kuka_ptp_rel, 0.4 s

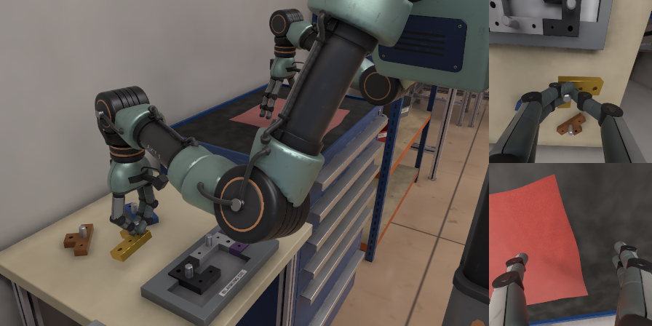R joints 27 0 88 0 -115 -90, 545 -237 1033, 0 0 -100, 0 100 0, 126, tips 0 -75 146, 12 74 147, -12 74 147. L joints 5 21 99 22 -104 -76, 443 347 953, 0 0 -100, -18 98 0, 0, tips 0 7 145, 12 -2 144, -12 -13 147. Torso joints 885. Base. Camera -161 718 1416, 60 -68 -43, -74 -67 2

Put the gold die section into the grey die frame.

R: PTP_REL {A1 -0.10, A2 0.00, A3 0.21, A4 0.00, A5 -0.08, A6 0.00}
L: PTP_REL {A1 -2.97, A2 0.69, A3 3.77, A4 1.64, A5 0.36, A6 -5.76}
